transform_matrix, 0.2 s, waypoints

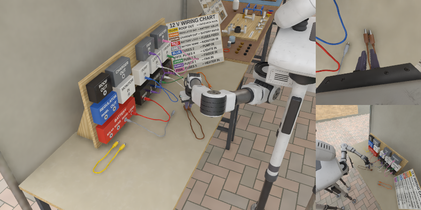R 623 -19 59, 20 -22 -95, -73 -68 0, 12. Base. Camera 145 1166 1051, 39 -69 -61, -88 -46 -4
matrix: 0.653 -0.729 0.204 0.623 -0.697 -0.684 -0.216 -0.019 0.297 -0.001 -0.955 0.059; gripper: 0.012
base: 0.000 0.000 0.000

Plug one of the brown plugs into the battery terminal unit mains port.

matrix: 0.639 -0.747 0.183 0.616 -0.717 -0.665 -0.210 -0.026 0.279 0.003 -0.960 0.049
